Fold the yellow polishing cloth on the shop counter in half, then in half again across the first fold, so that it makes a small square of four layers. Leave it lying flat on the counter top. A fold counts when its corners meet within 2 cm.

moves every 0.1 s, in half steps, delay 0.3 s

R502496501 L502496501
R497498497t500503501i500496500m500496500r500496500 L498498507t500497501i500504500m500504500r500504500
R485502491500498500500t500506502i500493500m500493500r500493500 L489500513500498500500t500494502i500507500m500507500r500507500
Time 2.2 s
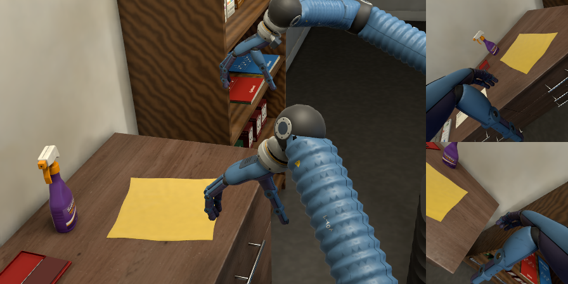C530 R516651584500600500406500533116t515473639i523611642m506611642r489611637e614633670 L508661452500600500594500467116t515527639i523389642m506389642r490388637e570674348

R474506486500496500500t500509502i500490500m500490500r500490500 L476502520500496500500t500491502i500510500m500510500r500510500
R464510480500494498500t500510501i500490500m500490500r500490500 L468504527500494498500t500490501i500510500m500510500r500510500
R456512474500494498500t500509503i500490500m500489500r500490500 L461506535500494498500t500491503i500510500m500511500r500511500
R449514470500494500500t500509501i500490500m500489500r500490500 L454508538498494500500t500491501i500510500m500511500r500510500
R442516465500494500500t500511500i500489500m500489500r500489500 L449510542498494500500t500489500i500511500m500511500r500511500
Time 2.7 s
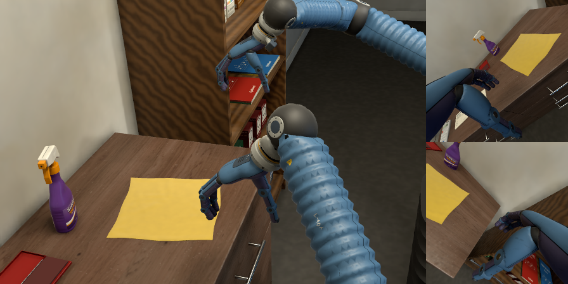C530 R512652581501600500405501531106t515481641i523601642m506602642r489602637e611634668 L504662455501600500595500469106t515519641i523398642m506398642r490398637e567675351

R439518462498494500500t500512500i500489500m500490500r500489500 L445510545500494500500t500488500i500511500m500510500r500510500
R437520462498494500500t500505500i500489500m500490500r500489500 L444512547500494500500t499496499i500511500m500510500r500511500
R437524462t500503500i500490500m500490500r500489500 L444514547500494500500t499497500i500510500m500511500r500510500
R437526464500496500500t500504498i500490500m500489500r500489500 L444516547500494500500t500496498i500510500m500511500r500511500
R437526462500494500500t500506499i500490500m500489500r500490500 L444516547t501493499i500511500m500511500r500511500
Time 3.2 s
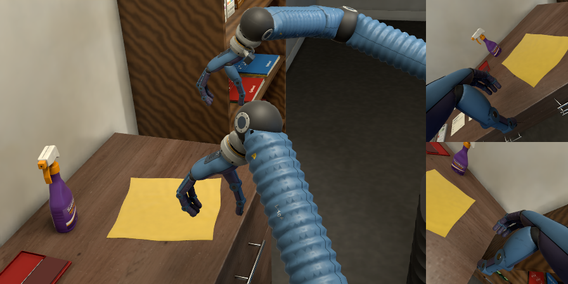C530 R497657572503600499403503526072t515497643i523584642m506585642r490585637e600635658 L491665465502600500597498474072t515503643i523416642m506415642r490415637e553680364

R439528462500494502500t500506501i500490500m500489500 L444518547498496500500t500494501i500511500m500506500r500510500e465508550
R439530464500494502500t500507501i500495500m500495500r500495500 L444520547498494500500t500492501i500505500m500505500r500505500
R440534466500494500500t500509501i500496500m500497500r500496500 L446522547500494500500t500490501i500503500m500504500r500503500
R442538467498494500500t500511501 L445524545500494502500t500489501
R447544468498494500500t500507500i500499500 L447528542500494502500t500498500m500501500
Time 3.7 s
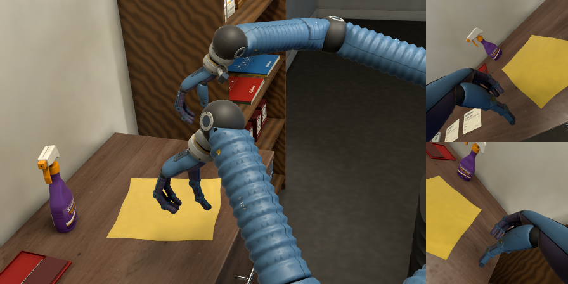C530 R479665562503600500402503521050t515502643i523568642m506567642r490570637e588638645 L475671477504600499598496479051t515497643i523433642m506431642r490432637e543683378

R451548469t500503500i500497499m500498499 L449530544500494500500t500496500i500504499m500502499
R458550473500494500500i500500499m500499500 L456534538500494500500t500498500i500501500m500501500
R466548480500494502500t500503500i500501500 L463536532500494500500t500495500i500499500
R478546487500494502500t500505500i500499500 L473534523500494500500t500495501i500501500m500501500
R488540493500494500500t500511501i499495499m500498499 L482532517t500490501i499505499m500503499
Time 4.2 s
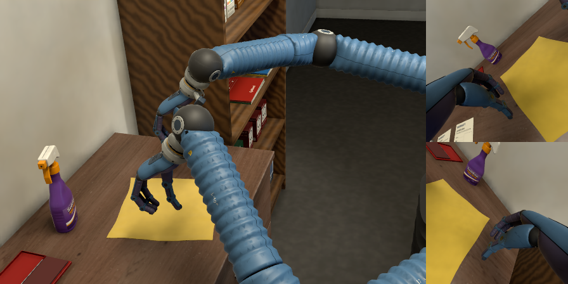C530 R464677553505600499401505516036t515514644i523564642m506565642r490566637e578644633 L460679489505600499599495484036t515487644i523436642m506435642r490434637e535686391

R495534495t499501500i500500501m500501500 L491530513500496500500t500499500i500499500m500499500
R498528499498496500500m500501500 L498526507500494500500
R500516500i501503501 L500514502
Ri500501500 L502504501
Lt500501500
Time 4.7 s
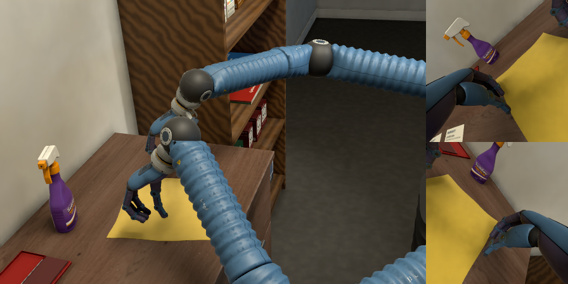C530 R459689550505600500401505511029t515520645i523563642m506565642r490566637e574650628 L453689494506600500599494489028t515479645i523437642m506436642r490434637e533690398

R504496501
hold
hold
L502494501
R504492501 L504492501
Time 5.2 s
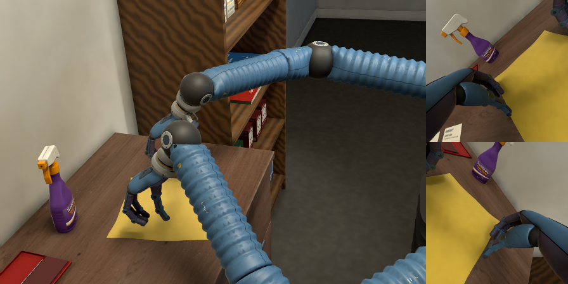C530 R459691550505600499401505510033t515518644i523565642m506565642r490566637e574652628 L453691494506600500599494490033t515482645i523434642m506434642r490434637e533691398

L504490501
hold
hold
hold
R502506501 L502506501
R504526501 L504526501
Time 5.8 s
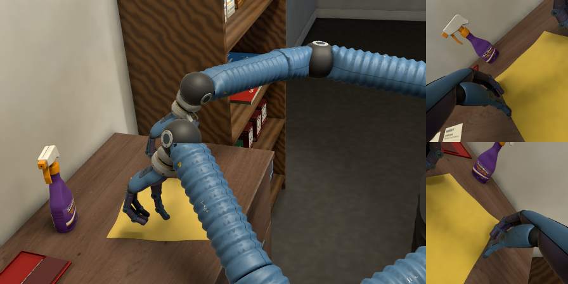C530 R459690550505600499401505510033t515518644i523565642m506565642r490566637e575652628 L454690494506600500599494490033t515482645i523434642m506434642r490434637e533691398

R504540501500498500500 L504542501498500500500
R504542501 L504544499
R504534501 L502534500
R504526501 L504524501
R504518501 L505518503
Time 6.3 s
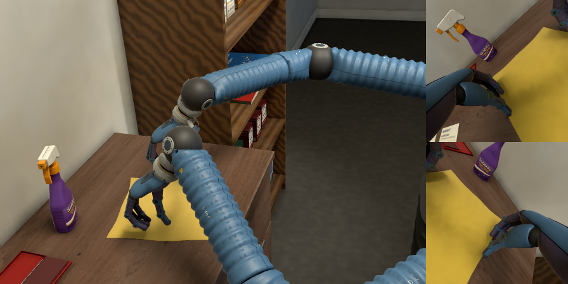C530 R459696550505600499401505510033t515518644i523565642m506565642r490566637e575655629 L454696494506600499599494490033t515482645i523434642m506434642r490434637e534694397

R502512501 L502510501
R502508501
R502508501501500498500
R502506500t500503500i500497500m500497500r500497500 L502504501t500497500i500502501m500502501r500503500
Rt500505500i500496500m500495500r500495500 L503504503t500495500i500504501m500504501r500505500
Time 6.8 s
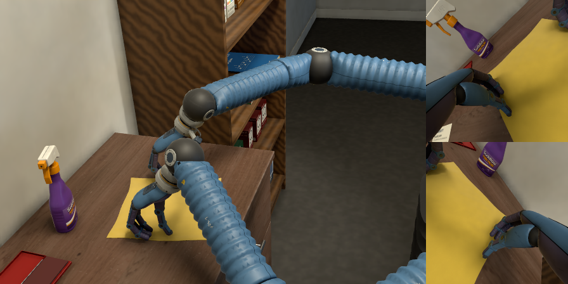C530 R459702550505600499401505509033t514518644i523565642m506565642r490566637e575658630 L454702493505600499599495490033t515483645i523435642m506435642r490434637e536697395

R504504499i500496500r500495500 Lm500505500r500505500
Rt501505500i500496500m500496500r500495500 L503504505t500495500i500504500m500505500r500505500
R502502500t501505500i500496500m500496500r500495500 Lt500495500i500504500m500505500r500505500
Rt501505500m500496500r500495500 L503502503t501495500i500504500m500505500r500505500
R502502500t501505500i500496501m500496501r500495500 Lt501495500i500504500m500505500r500505500
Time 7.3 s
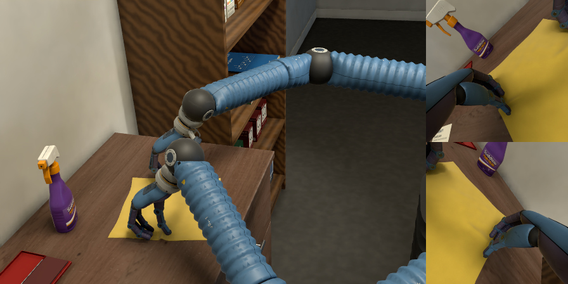C530 R459702549506600500401506509026t514520644i523561642m506561642r490562637e574658629 L454702494505600499599495490026t515480644i523439642m506439642r490438637e535697396

R502504500t501505500m500496501r500495500 Lt501495500i500504500m500505500r500505500
Rt501505500i500496500m500495500r500495500 Lt501495499i500504500m500505500r500505500
Rt500505500i500495500m500494500r500495500 Lt501495500i500504501m500505500r500505500
Rt500505500i500495500m500494500r500495500 Lt500495499i500504500m500505500r500505500
R502502501i500495500m500495500r500495500 Lt500495499i500504500m500505500r500505500
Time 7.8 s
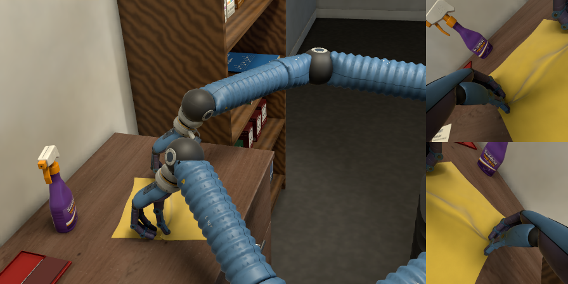C530 R459702549506600500401506509015t514524644i523555642m506555642r490554637e574658629 L454702494506600499599494490015t514476644i523445642m506447642r490446637e535697396

Rt501500500i500495500m500494500r500495500 Lt500495500i500505500m500505500r500505500
R502504501i500495500m500494500r500495500 Lt500495499m500505500r500505500
Ri500495500r500496500 Lt500499500i500505500m500505500r500504500
Rm500499499 Li500505500
Rt501508500i499497498m500498498 Li500505500m500501499
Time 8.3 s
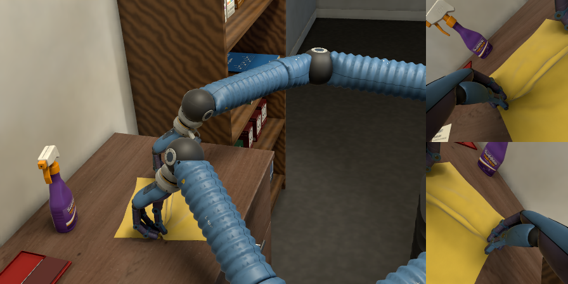C530 R459702549506600500401506509006t514526644i523547642m506546643r490546638e574658628 L454702494506600499599494490001t515469644i523452642m506454642r490454638e535697396

Rt501515500i498495497m500496498 Lt500492500i499502498m500502498
Rt502521499i498493496m500495498 Lt501485499i498505496m500504497
Ri498493496 Lt501479498i497507495m500506497
hold
Rt502519499m499495498
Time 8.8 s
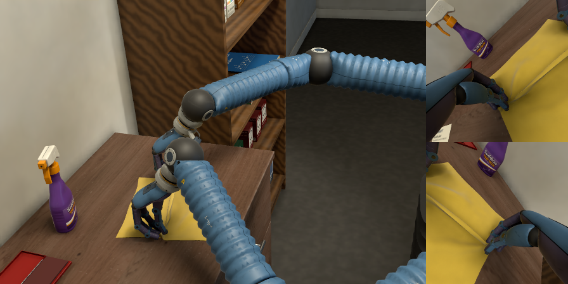C530 R459702549506600500401506509000t514527644i522543641m506542641r490542638e574658629 L454702494505600499599494490000t515470644i523456643m506456642r490458638e535697396

R501496504499502504500i498492497 L497492503501502504500
R498478507500508508500 L487474507502506508500
R490456511503512512500i498492496m500495497 L476450512503510512500
R485432514504512516500t502518498 L464426519504514516500
R482420517504512516500i498491495 L454418524502514516500
R478420520501514514500 L449420527501512514500
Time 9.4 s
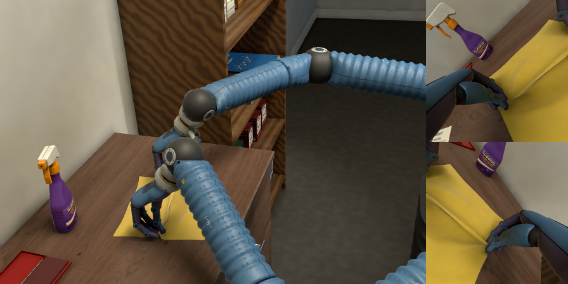C530 R459701550504600500401504512000t514530645i522544642m505541642r490542638e575657629 L452701495503600500599497488000t514469644i522455642m507456643r490458638e535697396

R474422521501514514500i497490496 L445424528503512514500e477468541
R472426521503514514500 L439428530504514516500
R474432521504514516500 L445434526504514516500
R480448518504512516500 L456450521504512516500
R487464514503510512500t502518499 L473466515503510512500
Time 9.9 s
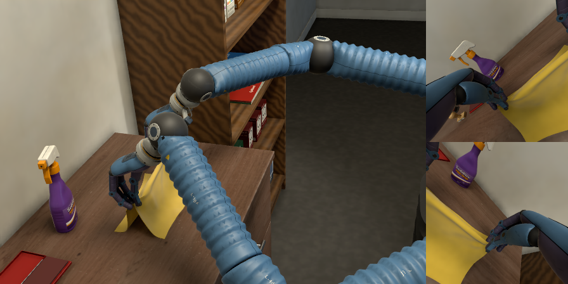C530 R452683554491600502403491523000t514531644i523544642m506541642r490542638e575647628 L439682501491600502597509477000t514469644i522455642m507456643r490458638e529688405

R496480507501506506500 L490484509
L499492502501502504500
hold
hold
hold
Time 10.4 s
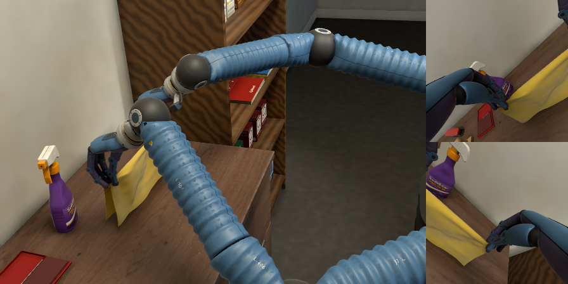C530 R446671558481598506407480532000t514531644i522544643m506541642r490542638e575641625 L428671505482598506593519468000t514469644i522455642m507456643r490458638e526684411

hold
L502496501
hold
R510502498500500502500 L510500499500500502500
R523508494502500508500 L525508494501500506500
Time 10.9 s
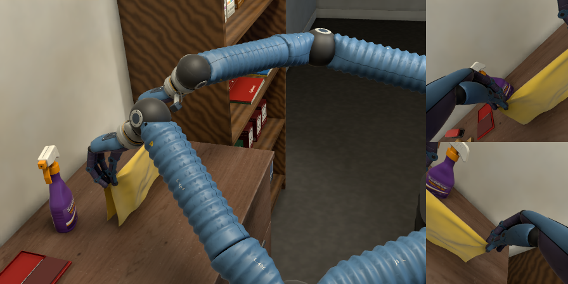C530 R446671558481598506408480532000t514531644i522544643m506541642r490542638e575641625 L428671506481598506592520468000t514469644i522455642m507456643r490458638e527684411

R542516487503500512500 L544516487504500509500
R561522480505500511500 L561522479505500511500
R574524475504500509500 L574524475505500511500e536534431
R580524474504500509500 L580524474503500512500e540528428
R580526474503500512500e513520528 L580526474503500512500
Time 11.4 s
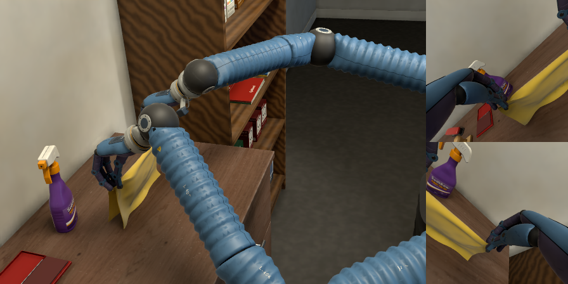C530 R450673556477597508409475532000t514531644i522544643m506541642r490542638e576641629 L432673504477597508592524468000t514469644i522455642m507456643r490458638e529688405

R579532476503500512500e510526524 L579532476504500509500
R575540477504500509500e506526517 L575540477504500509500
R571546478504500509500e503530512 L570546476504500509500
R566548477504500509500e502526510 L566548477504500509500
R564552478504500509500e499526504 L563550480502500510500
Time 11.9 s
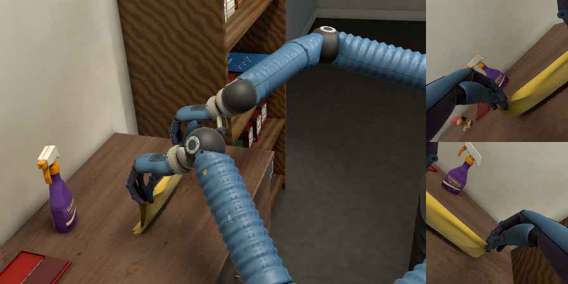C530 R470681550466593511412464531000t514531644i522544643m506541642r490542638e581644638 L451680497466593512588536469000t514469644i522455642m507456643r490458638e540695386

R557546481504500509500e499526504 L557546481503500512500
R550540485504500509500e496530499 L549542483505500511500
R540532488503500512500e495524495 L540534488504500509500
R531528490503500512500i498489495e495520495 L531526492502500510500
R521516495504500509500t502516499i498491496m500497498r500501500 L521514495502500510500t501482499i499507497m499505497r500499500
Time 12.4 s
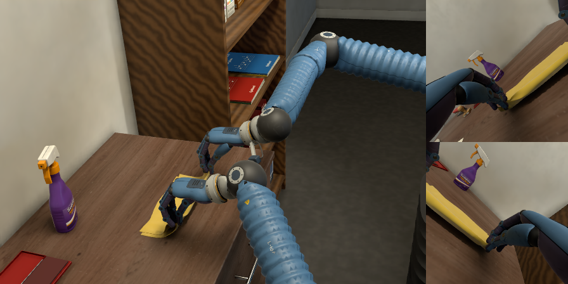C530 R486694544458589515416455529000t514531644i522544643m506541642r490542638e583650642 L467694492457589515584545471000t514469644i522455642m507456643r490458638e554701370

Rt501507500i499501498m500505500r500508500 Lt501492500i500499498m499497498r499492500
R504496501t501495500i500513499m500515500r500516501 Lt500505500i500489500m500488499r500484501
Rt501490500i500515500r500513500 L502494501t500511500i500485500m500488499r500487500
Rt500487500i500514500m500514500r500509499 Lt500513500i500487501m500487501r500490499
Rt500494500i500507500r500506499 Lt500507500r500494499
